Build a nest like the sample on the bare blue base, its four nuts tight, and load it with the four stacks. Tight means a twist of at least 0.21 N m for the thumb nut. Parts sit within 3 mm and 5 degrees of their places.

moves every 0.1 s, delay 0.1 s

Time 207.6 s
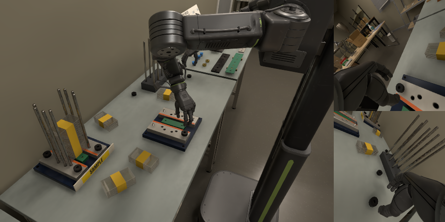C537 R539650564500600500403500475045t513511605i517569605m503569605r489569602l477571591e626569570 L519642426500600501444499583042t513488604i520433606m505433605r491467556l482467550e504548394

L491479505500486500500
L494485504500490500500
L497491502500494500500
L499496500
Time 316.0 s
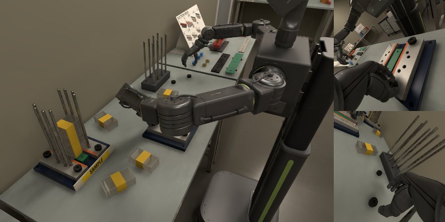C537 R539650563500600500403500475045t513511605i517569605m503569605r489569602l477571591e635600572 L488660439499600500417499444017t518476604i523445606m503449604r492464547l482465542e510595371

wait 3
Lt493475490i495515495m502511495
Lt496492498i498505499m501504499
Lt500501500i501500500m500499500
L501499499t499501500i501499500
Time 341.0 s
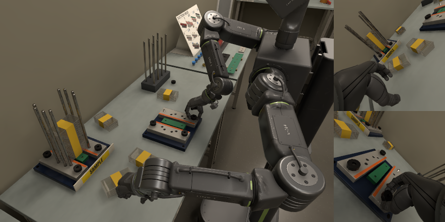C537 R534659448500600501407500537020t513521604i520555605m506553605r491536547l482535542e551574503 L481647343501600499581499441043t513489604i520433605m505433605r492466555l482468550e572604325

Rt500505499i500498499m500499499
Rt500499500i500501500m500501500
Rt500499500
Rt500499500i500502500m500502500
Rt500499500i500503500m500503500
Rt500495500i500506500m500507500r500499501l500500501
Rt500493499i500507500m500508500r500500503l501498502
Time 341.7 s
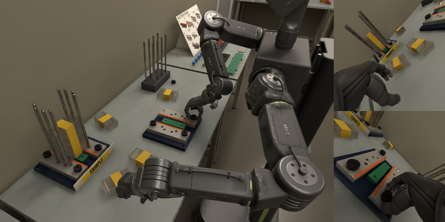C537 R534659449501600501407500536026t513518605i520557605m506556605r491536547l482535542e551575504 L481647343501600499581499441043t513489604i520433605m505433605r492466555l482468550e572604325

Rt500496500m500507501r500499503l500499503
Rt500499500i500503500r500498504l500499505
R502499500500499500500t500501500r500499505l500499504
R502498499500495500500r500499504e499503505
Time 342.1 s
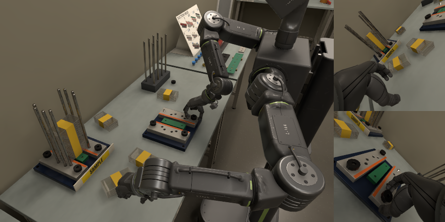C537 R534659449501600501407500536039t513513604i520564605m506564605r491535550l482534546e551575504 L481647343501600499581499441043t513489604i520433605m505433605r492466555l482468550e572604325

R501497499500489500500t500501500r500500503l501499502e499506511
R501498499500482500500e500512521
R501499500500475500500r500500501e501519530
R501499500499464500500l500501501e505527544
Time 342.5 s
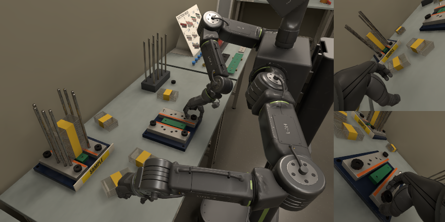C537 R534658448501600501403501526038t513514604i520564605m506564606r491534555l482532549e551576507 L481647343501600499581499441043t513489604i520433605m505433605r492466555l482468550e572603325

R501499500499454500500e510519549
R501500501499447500500e514505546
R502500501500444501500e516490538
R502499501500443501500e516484530
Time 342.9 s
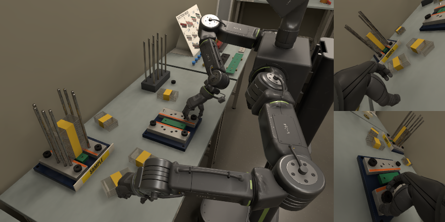C537 R534658448501600501403501477038t513514604i520564605m506564606r492534555l482533550e554582522 L481647343501600499581499441043t513489604i520433605m505433605r492466555l482468550e572603325

R502499501499444500500e514488524
R501498501499449499500e510490516
R501498501498454499500e505482502
R501498501498459500500e501476489
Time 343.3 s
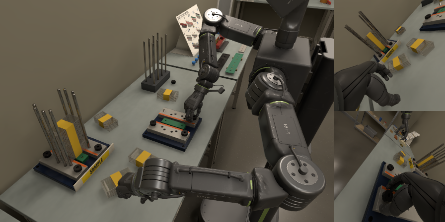C537 R534659448500600502437502422038t513514604i520564605m506564606r492534555l482533550e558578531 L481647343501600499581499441043t513489604i520433605m505433605r492466555l482468550e572603325

R499498500498463501500e499493495
R498498499499467501500e499526510
R499499499499468500500e499548517
R501499501499462500500e498556512
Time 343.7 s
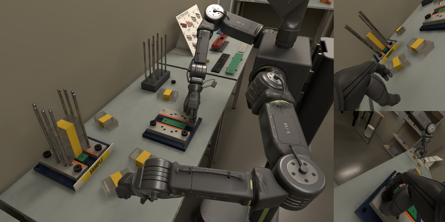C537 R534658448499600502478501402038t513514604i520564605m506564606r492534555l482533550e559576530 L481647343501600499581499441043t513489604i520433605m505433605r492466555l482468550e572603325

R501499501499454500500e495553500
R502499500499447500500e490545485
R502499499499444500500e486534472
R502500499500443500500e483518462 Le499500500
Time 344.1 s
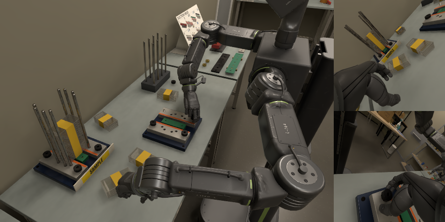C537 R534658448499600501528501404038t513514604i520564605m506564606r492534555l482533550e557594533 L481647343501600499581499441043t513489604i520433605m505433605r492466555l482468550e572603325

R502500500500443500500
R502500500500448500500
R501499500500458500500e487489460
R501500501501472501500e491479469 Le499499500
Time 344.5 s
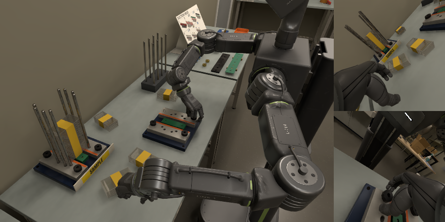C537 R534658448500600499581500442038t513514604i520564605m506564606r492534555l482533550e552600520 L481647343501600499581499441043t513489604i520433605m505433605r492466555l482468550e572604325

R500500501501485501500e494480480
R501500501501494501500
hold
hold
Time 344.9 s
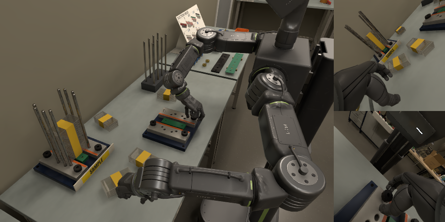C537 R534658448500600499593500464038t513514604i520564605m506564606r492534555l482533550e550594513 L481647343501600499581499441043t513489604i520433605m505433605r492466555l482468550e572603325

hold
Rm500499500
Rt500505500i500495500m500494500
hold
Ri500495500m500494500
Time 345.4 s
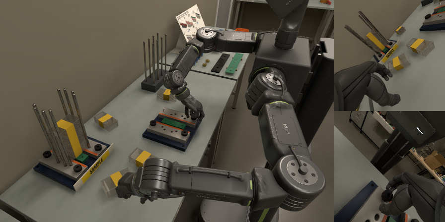C537 R534658448499600499593500464033t513516604i520562605m506561606r492534555l482533550e550594513 L481647343501600499581499441043t513489604i520433605m505433605r492466555l482468550e572603325

Rt500504500i500495500m500494500
Rt500504500i500495500m500494500
Rt500504500i500497500m500499499
Rt500504500i500501500
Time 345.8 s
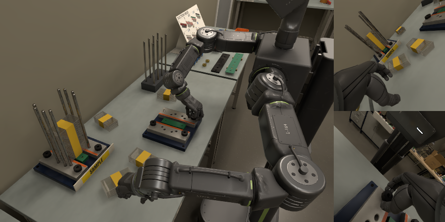C537 R534658448499600499593500464023t513521604i520557606m506557606r492534555l482533550e550594513 L481647343501600499581499441043t513489604i520433605m505433605r492466555l482468550e572603325

Rt500504499i500497499m499495498
Rt500509497i499493498m499491497r500500498l500500498
Rt501515495i499489497m499488496
Rt501516495r500500497l501500498
Rl501500498
Rr500500498
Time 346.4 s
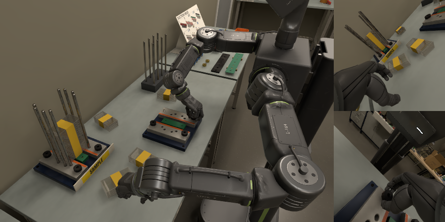C537 R534658448499600499593500464020t513523604i521556605m505556605r492534553l482533548e550594513 L481647343501600499581499441043t513489604i520433605m505433605r492466555l482468550e572603325

Rr500500498l500500498
Rr500500498l500500498
hold
R501499501500505500500r500500498l500500498e501505504 Le499499500
R501499501500513500500e503513512
R501499501500525500500e507520523
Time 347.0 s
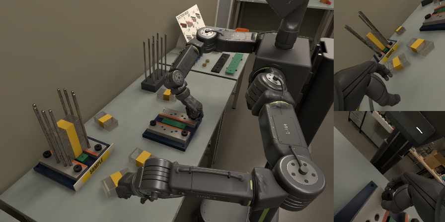C537 R534658448500600500592500462020t513523604i521556605m505556605r492534549l482533545e550594513 L481647343501600499581499441043t513489604i520433605m505433605r492466555l482468550e572603325

R501499501500536500500r500501499l500501499e510514531 Le499502501
R501499501500544500500e512503535
R501499501500547500500 Le499504500
R501499500500548500500
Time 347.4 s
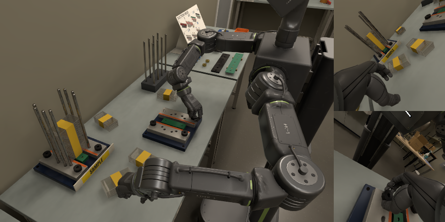C537 R534658448499600501569501427020t512523604i521556605m505555605r492534548l482534544e553598522 L481647343501600499581499441043t513489604i520433605m505433605r492466555l482468550e572603325

R501499500499549500500t502515496r500501499l500501499
R501499500499549501500
R501499501499549501500e509457511
R501499501499547501500e505449499
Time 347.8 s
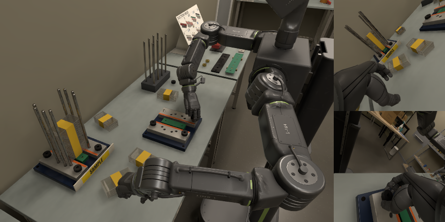C537 R534658448499600501517501402020t513523604i521556605m505555605r492535547l482535543e557593533 L481647343501600499581499441043t513489604i520433605m505433605r492466555l482468550e572603325

R502499501499545500500e504458495
R503499501499543499500t501516495i497490497m501492497r500501499e504492505
R503499501499544499500e504524513
R501499501499547500500
